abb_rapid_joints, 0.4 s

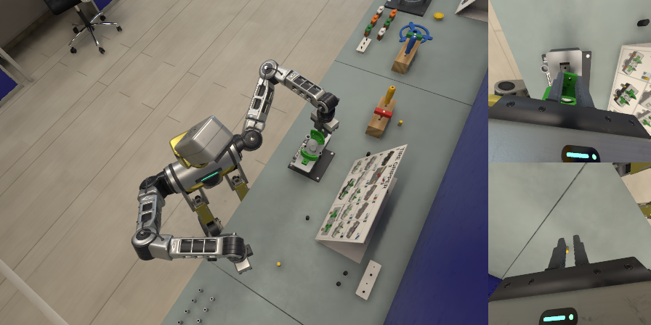R joints 120 14 -101 76 -61 93 156, 463 -31 177, 0 0 -100, -100 9 0, 16. L joints 59 139 -52 116 -62 93 89, 150 518 156, 0 0 -100, 97 22 0, 23. Torso joints 302. Base. Camera 720 13 1316, -47 11 -88, 45 88 -13
T_ROB_R: MoveAbsJ [119.6,13.6,-101.0,76.4,-61.4,93.4,155.8], vmax, fine, tool0;
T_ROB_R: g_MoveTo 15.6;
T_ROB_L: MoveAbsJ [58.6,138.5,-51.7,115.8,-62.4,93.5,89.0], vmax, fine, tool0;
T_ROB_L: g_MoveTo 22.7;
Set_torso [302.4];
Set_base [0.0,0.0,0.0];

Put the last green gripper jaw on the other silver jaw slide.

T_ROB_R: MoveAbsJ [119.6,13.6,-101.0,76.3,-61.3,93.5,155.8], vmax, fine, tool0;
T_ROB_L: MoveAbsJ [63.5,138.4,-55.9,118.0,-65.5,94.0,106.8], vmax, fine, tool0;
T_ROB_L: g_MoveTo 0.0;
